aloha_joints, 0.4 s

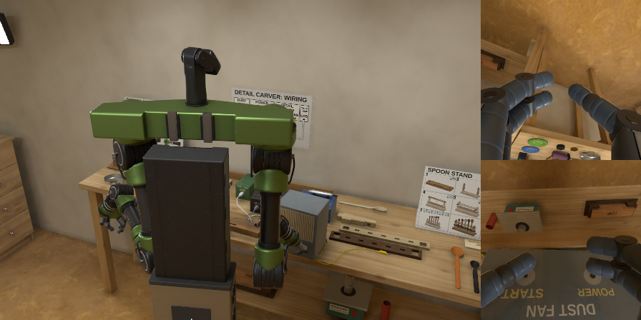R joints -2 -24 116 -45 -83 -64, 382 -299 886, 41 -8 -91, 21 98 1, 46, tips 0 -32 130, 12 31 131, -12 31 131. L joints 40 -20 132 -24 -76 -120, 326 450 987, 31 3 -95, -9 100 0, 15, tips 0 17 145, 12 -16 146, -12 -16 146. Torso joints 729. Base. Camera -1168 -281 2030, 90 12 -42, 13 -99 0
[0.696, -0.352, 2.309, -0.416, -1.321, -2.090, 0.12, 0.000, 0.017, 0.145, 0.012, -0.016, 0.146, -0.012, -0.016, 0.146, -0.041, -0.423, 2.031, -0.780, -1.442, -1.120, 0.37, 0.000, -0.032, 0.130, 0.012, 0.031, 0.131, -0.012, 0.031, 0.131, 0.729, 0.000, 0.000, 0.000]

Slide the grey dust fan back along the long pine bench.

[0.695, -0.351, 2.308, -0.416, -1.322, -2.090, 0.13, 0.000, 0.017, 0.145, 0.012, -0.016, 0.146, -0.012, -0.016, 0.146, -0.024, -0.406, 2.009, -0.784, -1.427, -1.126, 0.37, 0.000, -0.032, 0.130, 0.012, 0.032, 0.131, -0.012, 0.031, 0.131, 0.729, 0.000, 0.000, 0.000]
